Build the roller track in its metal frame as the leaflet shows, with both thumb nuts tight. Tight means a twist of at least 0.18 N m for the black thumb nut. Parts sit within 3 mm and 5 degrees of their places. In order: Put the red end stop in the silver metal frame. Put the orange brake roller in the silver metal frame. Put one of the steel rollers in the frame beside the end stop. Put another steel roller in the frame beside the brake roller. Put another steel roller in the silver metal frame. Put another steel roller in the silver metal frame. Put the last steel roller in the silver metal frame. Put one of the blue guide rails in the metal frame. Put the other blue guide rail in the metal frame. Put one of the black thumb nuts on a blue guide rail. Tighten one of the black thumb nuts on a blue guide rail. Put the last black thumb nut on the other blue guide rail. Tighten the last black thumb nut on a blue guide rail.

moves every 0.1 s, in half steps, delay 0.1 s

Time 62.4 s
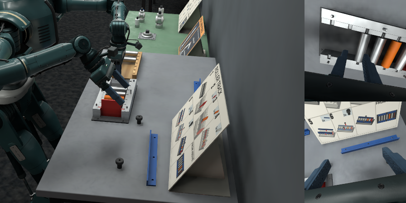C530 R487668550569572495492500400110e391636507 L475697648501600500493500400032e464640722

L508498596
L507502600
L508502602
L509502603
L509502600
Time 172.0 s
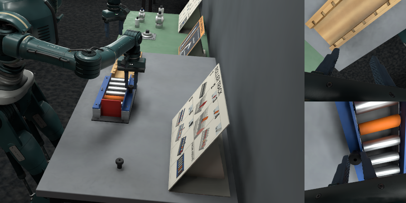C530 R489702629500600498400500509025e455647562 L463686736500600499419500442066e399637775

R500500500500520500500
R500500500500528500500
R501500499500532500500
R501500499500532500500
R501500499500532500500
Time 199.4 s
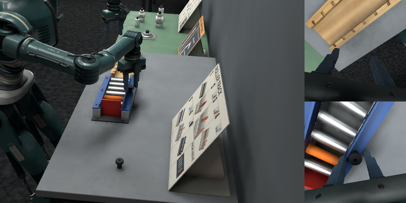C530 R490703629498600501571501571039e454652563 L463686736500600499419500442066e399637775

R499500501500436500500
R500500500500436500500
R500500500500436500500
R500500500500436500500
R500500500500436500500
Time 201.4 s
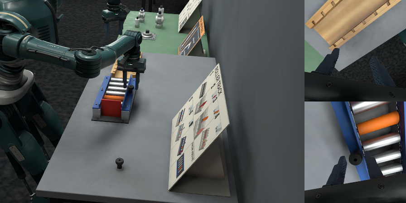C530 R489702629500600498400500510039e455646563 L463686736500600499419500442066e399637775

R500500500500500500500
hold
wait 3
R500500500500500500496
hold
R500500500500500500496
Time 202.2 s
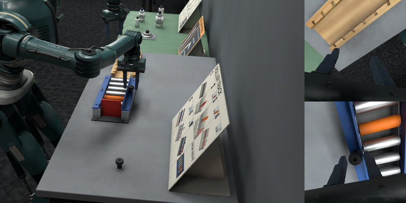C530 R489702629500600498400500509035e455646563 L463686736500600499419500442066e399637775

R500500500500500500496
R500500500500500500496
R500500500500500500496
R500500500500500500496
R500500500500500500496
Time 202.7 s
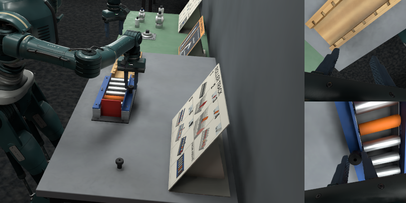C530 R489702629500600498400500509024e455646563 L463686736500600499419500442066e399637775

R500500500500500500496
hold
R500500500500500500496
hold
R500500500500500500505
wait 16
R500500500500518500500
R500500500500550500500
R500500500500574500500
R500500500500582500500
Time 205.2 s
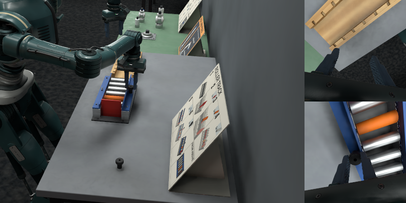C530 R489702629499600498405500531024e455647563 L463686736500600499419500442066e399637775

R500500500500584500500
R500500500499582499500
R499500499499584499500
R499500499499582499500
R500500500500582500500
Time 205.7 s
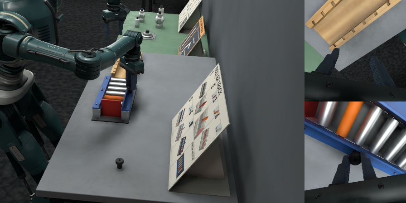C530 R489702629498600499452500588024e455649563 L463686736500600499419500442066e399637775

R500500500500582500500
R500500500499582499500
R500500500499584499500
R499500499500584500500
R499500499500584500500
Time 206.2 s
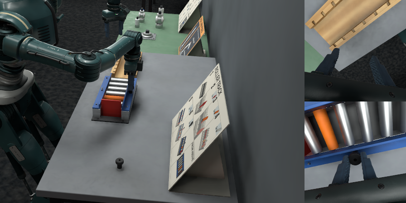C530 R490702629498600500524501597024e454650563 L463686736500600499419500442066e399637775

R499500499500582500500
R500500500500584500500
R500500500499584501500
R500500500500584500500
R500500500500582500500
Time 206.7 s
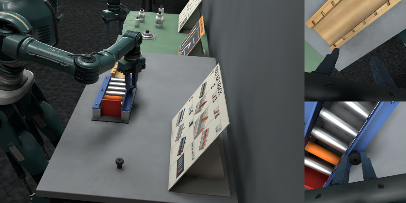C530 R490703629498600501584501555024e454652563 L463686736500600499419500442066e399637775

R500500500499584501500
R500500500500582500500
R500500500500564500500
R500500500500534500500
hold
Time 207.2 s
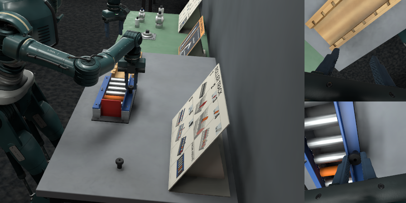C530 R490703629499600502600501492024e454654563 L463686736500600499419500442066e399637775

hold
R500500500500500500515
hold
hold
hold
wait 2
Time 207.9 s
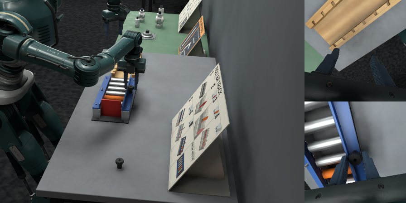C530 R490703629499600502600501491039e454654563 L463686736500600499419500442066e399637775

hold
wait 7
R500500500500486500500
R500500500500462500500
R500500500500444500500
R500500500500436500500
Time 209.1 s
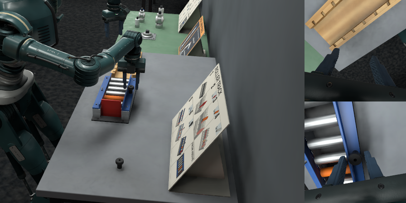C530 R490703629499600502600501508039e454653563 L463686736500600499419500442066e399637775

R500500500500434500500
R500500500500436500500
R500500500500436500500
R500500500500436500500
R500500500501436501500
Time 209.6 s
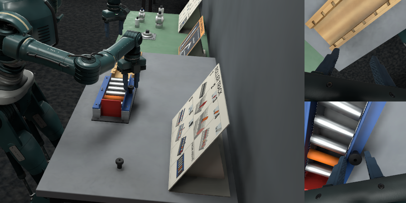C530 R490703629498600501579501562039e454652563 L463686736500600499419500442066e399637775

R500500500501436501500
R500500500500436500500
R500500500500436500500
R500500500500434500500
R499500499500436500500
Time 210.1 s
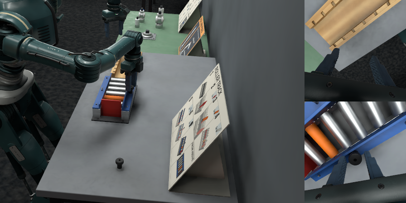C530 R490703629497600500532501595039e454650563 L463686736500600499419500442066e399637775

R499500499500436500500
R500500500500436500500
R500500500500436500500
R500500500500434500500
R500500500501436501500
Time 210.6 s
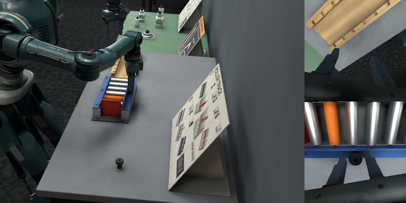C530 R489703629498600498474501597039e455649563 L463686736500600499419500442066e399637775

R501500501501436501500
R501500501500436500500
R500500500500436500500
R500500500500436500500
R500500500500436500500
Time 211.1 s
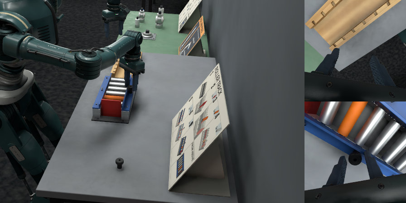C530 R489703629498600498425500567039e455648563 L463686736500600499419500442066e399637775

R500498500500436500500
R500498500500434500500
R501500499501436501500
R500502497501450501500
R500500497500474500500
